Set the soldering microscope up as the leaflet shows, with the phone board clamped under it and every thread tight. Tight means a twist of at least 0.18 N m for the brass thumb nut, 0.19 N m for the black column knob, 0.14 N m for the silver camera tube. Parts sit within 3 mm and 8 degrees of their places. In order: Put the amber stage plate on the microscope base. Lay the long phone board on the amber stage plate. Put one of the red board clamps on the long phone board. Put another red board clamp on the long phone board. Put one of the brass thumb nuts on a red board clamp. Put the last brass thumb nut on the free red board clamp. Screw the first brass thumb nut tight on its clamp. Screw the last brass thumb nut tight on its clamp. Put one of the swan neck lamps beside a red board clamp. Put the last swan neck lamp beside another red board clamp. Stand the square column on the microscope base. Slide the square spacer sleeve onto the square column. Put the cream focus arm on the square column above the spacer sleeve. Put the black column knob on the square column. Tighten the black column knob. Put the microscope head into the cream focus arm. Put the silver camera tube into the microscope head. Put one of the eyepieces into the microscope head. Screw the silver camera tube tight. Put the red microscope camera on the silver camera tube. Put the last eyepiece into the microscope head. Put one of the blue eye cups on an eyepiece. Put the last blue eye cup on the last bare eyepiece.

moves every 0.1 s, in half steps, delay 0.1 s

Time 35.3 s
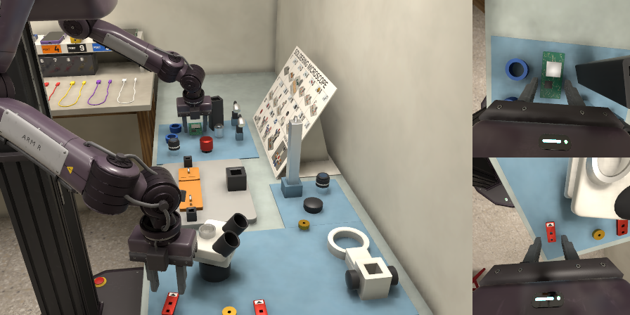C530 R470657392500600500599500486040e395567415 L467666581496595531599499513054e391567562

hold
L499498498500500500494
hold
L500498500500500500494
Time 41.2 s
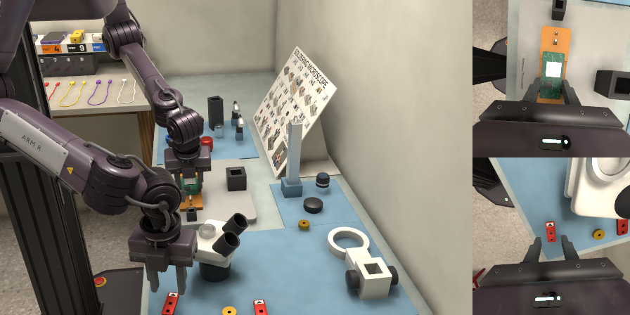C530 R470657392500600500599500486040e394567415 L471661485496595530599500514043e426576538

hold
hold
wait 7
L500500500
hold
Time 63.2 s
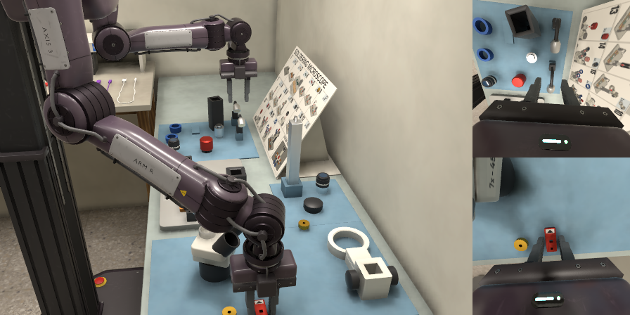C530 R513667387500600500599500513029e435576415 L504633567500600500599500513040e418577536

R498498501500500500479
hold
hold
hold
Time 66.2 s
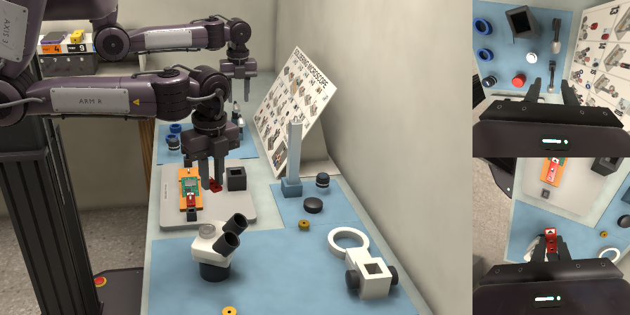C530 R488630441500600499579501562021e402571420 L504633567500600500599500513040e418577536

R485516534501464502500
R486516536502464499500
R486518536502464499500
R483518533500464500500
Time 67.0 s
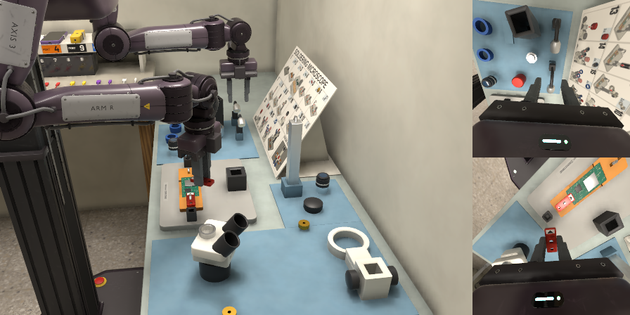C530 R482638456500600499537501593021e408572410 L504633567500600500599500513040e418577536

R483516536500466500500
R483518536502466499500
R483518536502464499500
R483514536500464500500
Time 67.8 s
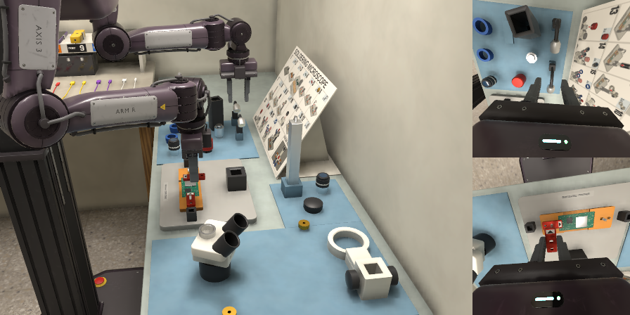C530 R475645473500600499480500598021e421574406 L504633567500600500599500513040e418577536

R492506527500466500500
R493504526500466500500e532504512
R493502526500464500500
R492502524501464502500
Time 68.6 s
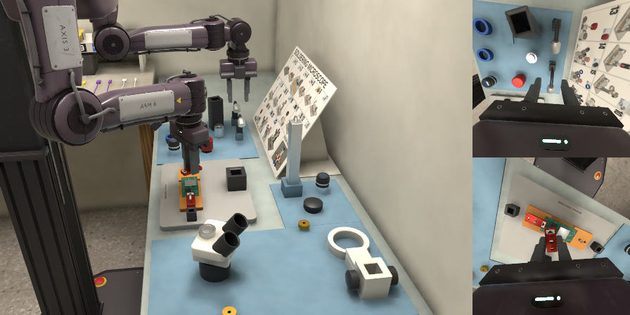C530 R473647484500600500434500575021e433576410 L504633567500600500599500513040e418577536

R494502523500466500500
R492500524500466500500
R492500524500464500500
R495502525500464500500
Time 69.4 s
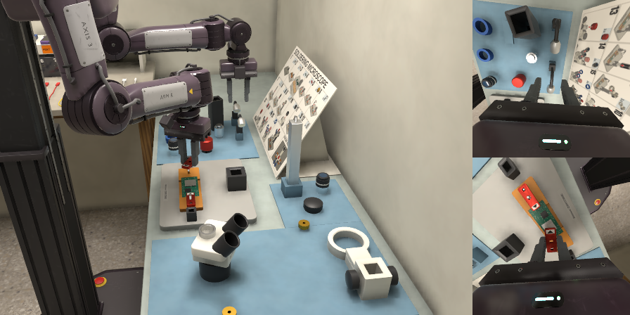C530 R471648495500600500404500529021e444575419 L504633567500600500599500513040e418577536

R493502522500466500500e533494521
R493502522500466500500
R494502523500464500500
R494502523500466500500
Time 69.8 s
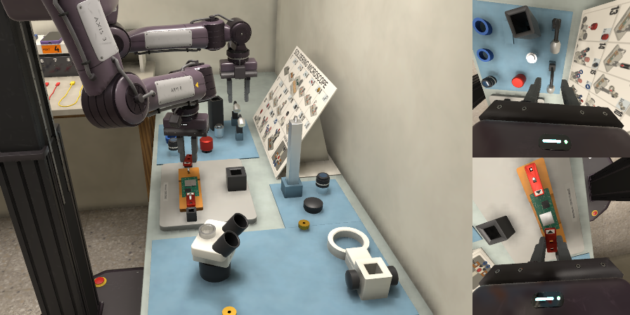C530 R470649501500600499400500502021e450574424 L504633567500600500599500513040e418577536

R495510518502474499500
R496520512502482499500
R496526505501490502500
R497524502
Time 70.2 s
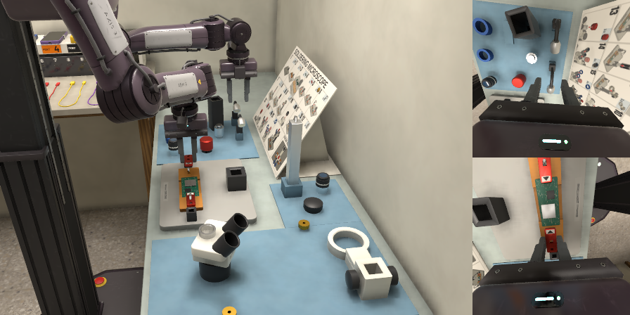C530 R469653504500600499401500487021e455573426 L504633567500600500599500513040e418577536

R498518501
R498512501
hold
R499502498
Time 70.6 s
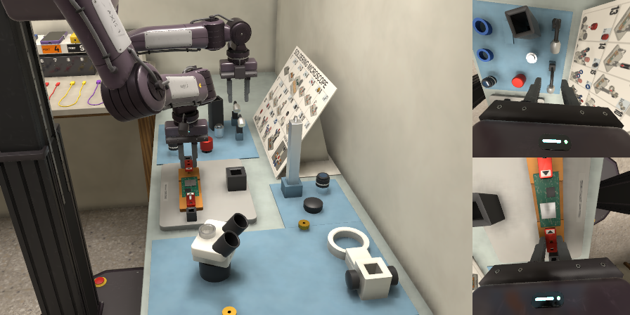C530 R469657505499600500401499487021e456572427 L504633567500600500599500513040e418577536

hold
hold
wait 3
R497498495
hold
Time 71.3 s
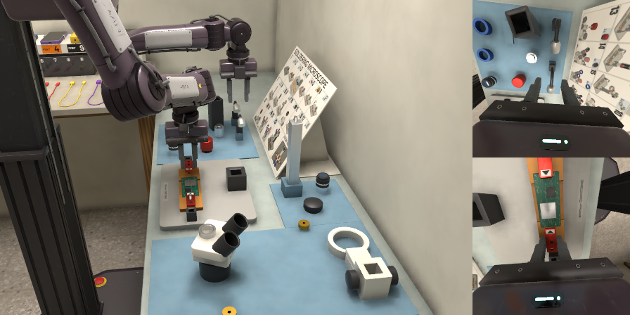C530 R469657504499600500401499487021e456572427 L504633567500600500599500513040e418577536

hold
hold
R498500497
R496500493
hold
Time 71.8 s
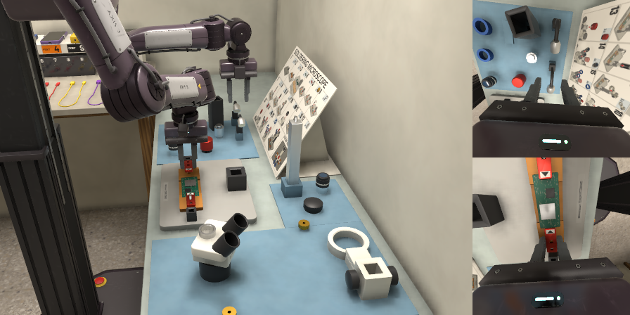C530 R468657504499600500401499487021e456572426 L504633567500600500599500513040e418577536

hold
R499498498
hold
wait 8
R502498499
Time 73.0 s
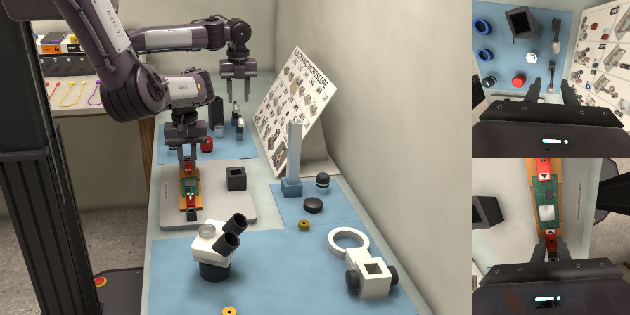C530 R468657503499600500401499487021e456572426 L504633567500600500599500513040e418577536

hold
hold
R499498498
R500498500
hold
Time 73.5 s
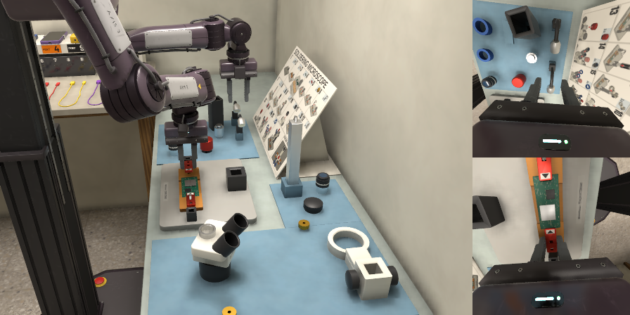C530 R469656504499600500401499487021e456572426 L504633567500600500599500513040e418577536

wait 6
R499500498
R499502498
R497502499
R498502501
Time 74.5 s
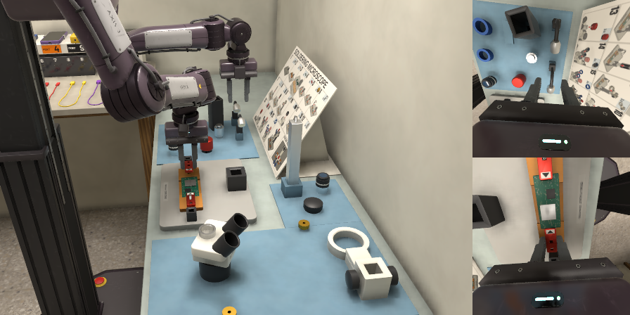C530 R469657504499600500401499487021e456572426 L504633567500600500599500513040e418577536

R500502500
R501504497
R501504497
R501506497
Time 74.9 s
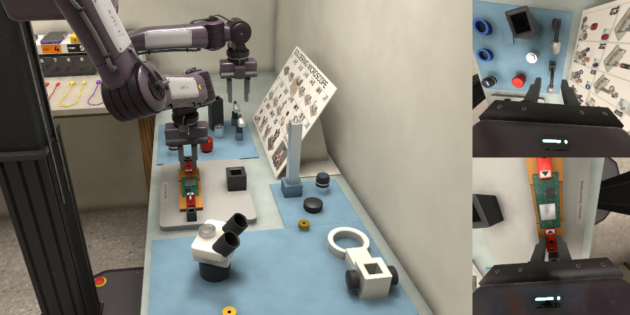C530 R469658504499600500401499487021e457572427 L504633567500600500599500513040e418577536

R502508499
R502508499
R499498498500500500500
hold
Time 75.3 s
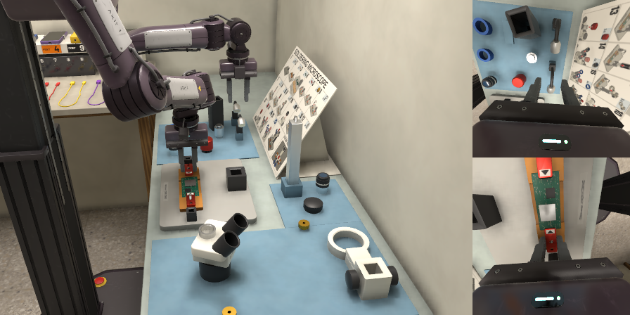C530 R469659504499600500401499487021e457572427 L504633567500600500599500513040e418577536

hold
hold
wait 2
R501500497
R502500499501500497500
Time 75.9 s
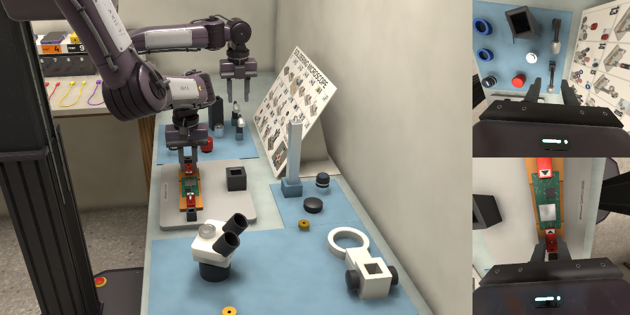C530 R469659504499600500401499487021e457572427 L504633567500600500599500513040e418577536

hold
R502502499
hold
R501504497
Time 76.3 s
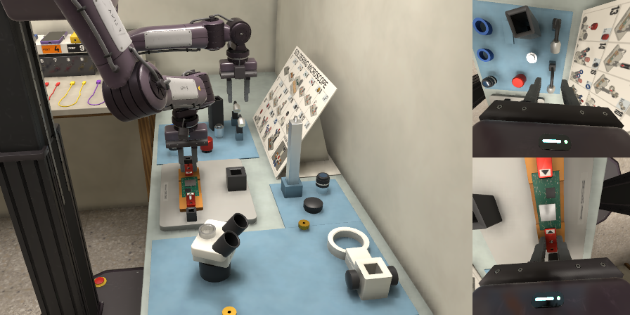C530 R469659504500600500401500487021e457572427 L504633567500600500599500513040e418577536

R501504497
R501504497
R499498498
hold
hold
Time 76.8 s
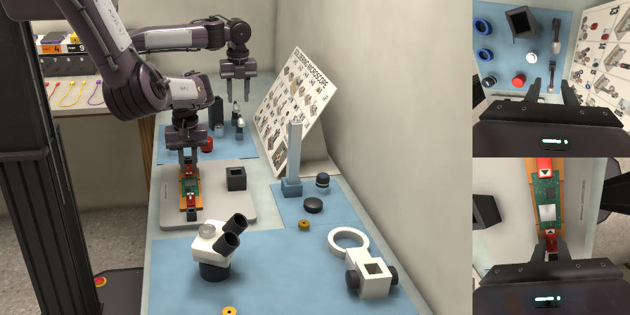C530 R469660504500600500401500487021e457572427 L504634567500600500599500513040e418577536

R499500498
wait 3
R499500498
R499502498500498500500
hold
R499504498500498500500
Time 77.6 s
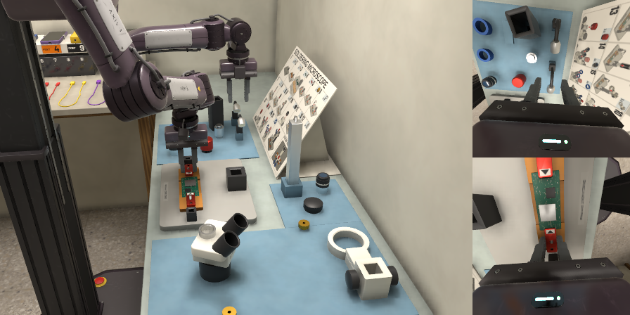C530 R469660504500600500401500486021e457572427 L504633567500600500599500513040e418577536

hold
R498502497500498500500
hold
R499502496500500500500
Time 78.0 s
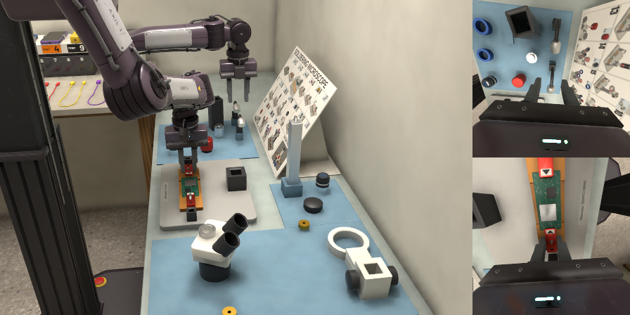C530 R469660504500600500401500485021e457572427 L504634567500600500599500513040e418577536

R498502497500502500500
hold
hold
hold
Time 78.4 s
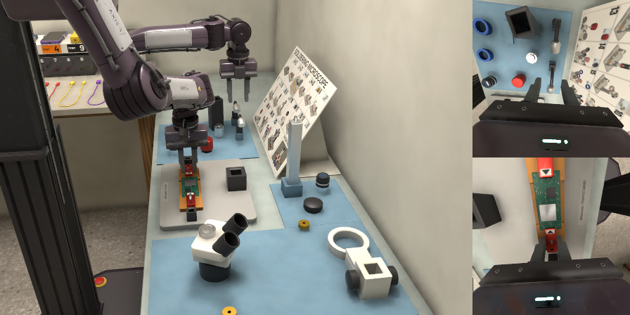C530 R469660504500600499401500486021e457572427 L504633567500600500599500513040e418577536

hold
R499504498
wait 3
R499500496500502500500
R499498496
R498498497
hold
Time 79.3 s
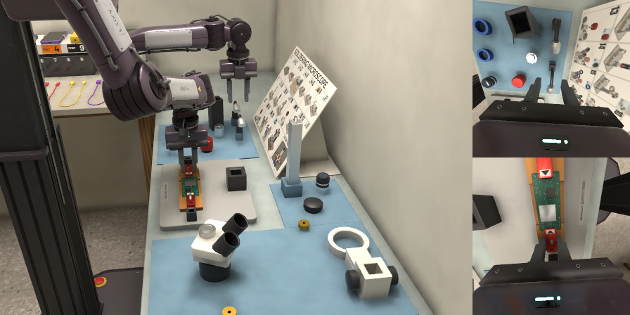C530 R469660504499600499401499486021e457572427 L504633567500600500599500513040e418577536

hold
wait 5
R496500498
hold
R499502498
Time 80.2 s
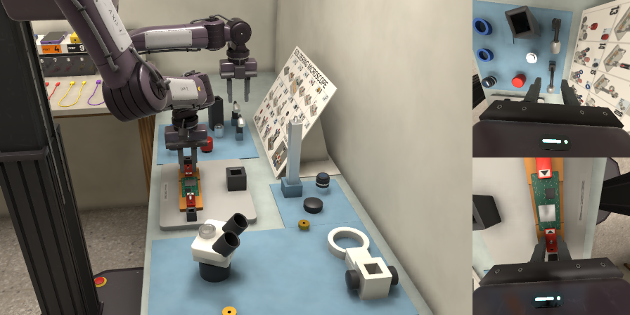C530 R468660504500600499401500486021e457572427 L504633567500600500599500513040e418577536

hold
R499504498
R499506498
R499500498
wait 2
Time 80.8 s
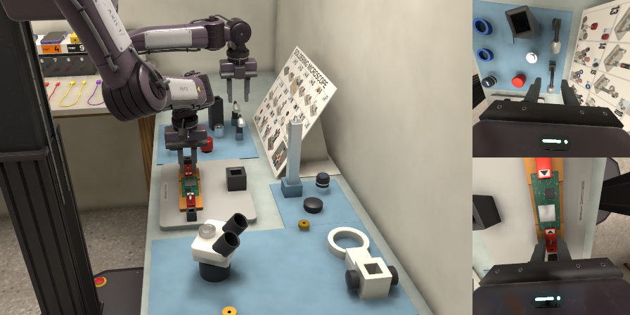C530 R468660504499600499401499486021e457572427 L504633567500600500599500513040e418577536

hold
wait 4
R501500497502502499500
hold
hold
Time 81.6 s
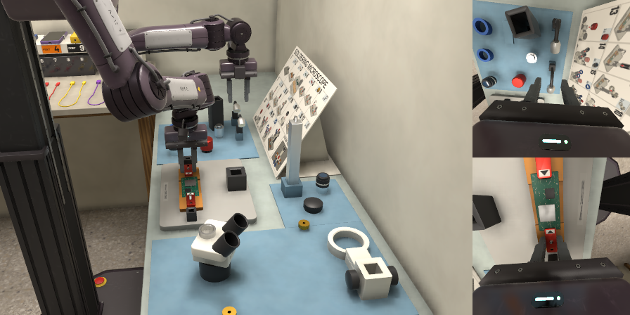C530 R468660504500600500401500487021e457572426 L504633567500600500599500513040e418577536

hold
hold
R499502498
hold
hold
R501500497
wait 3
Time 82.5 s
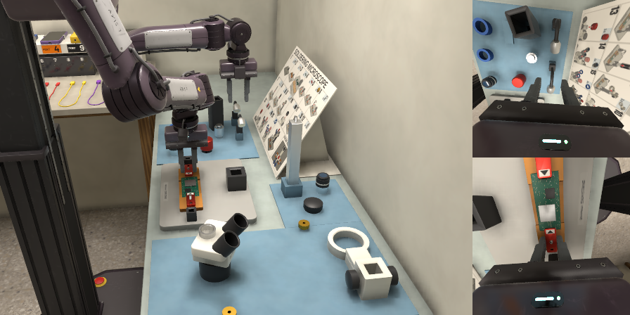C530 R469660504500600500401500487021e457572426 L504633567500600500599500513040e418577536

R499502498
hold
R499500498
hold
hold
hold
hold
R499504498
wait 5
R501504497
R498504497
hold
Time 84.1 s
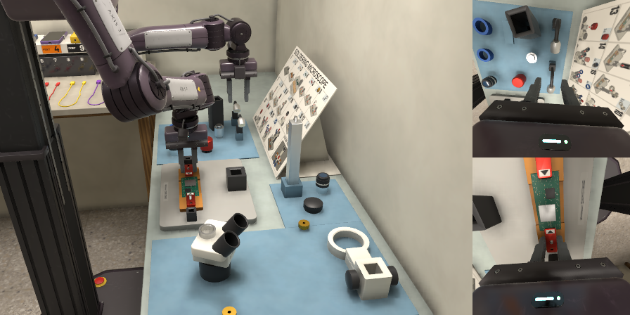C530 R469660504500600500401500487021e457572426 L504633567500600500599500513040e418577536

R496504498
hold
R497506499
R498504501
R499500498
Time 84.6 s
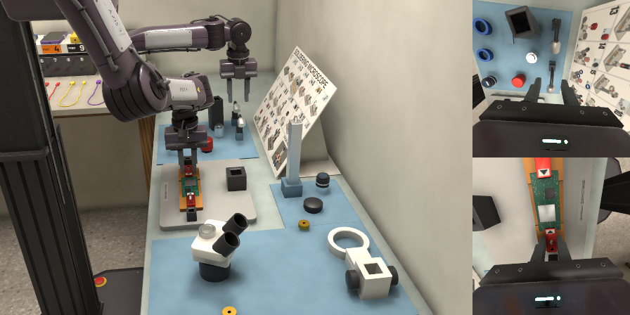C530 R469661504500600500401500487021e457572427 L504633567500600500599500513040e418577536

R496500498500500500500
R498504497
R498506497
R499506498
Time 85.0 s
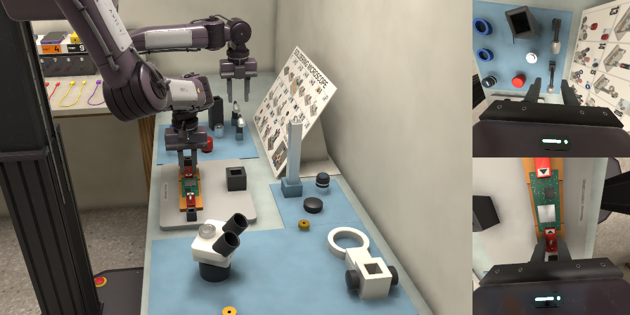C530 R468661504500600500401500487021e457572427 L504633567500600500599500513040e418577536

R499506498
R498508497
R498510497
R498508497
R498506497499500498500
hold
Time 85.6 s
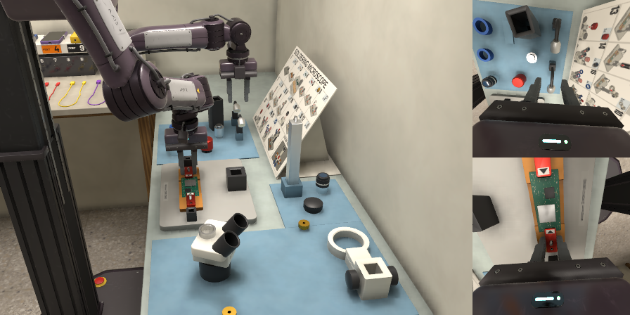C530 R468661504500600500401500487021e457572427 L504633567500600500599500513040e418577536

hold
R499498498500500500500
hold
hold
hold
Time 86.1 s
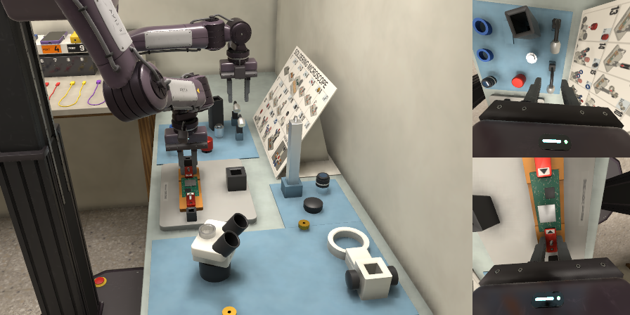C530 R469661504500600500401500487021e457572427 L504633567500600500599500513040e418577536

hold
R497500499500500500515
R497500499500500500512
hold
hold
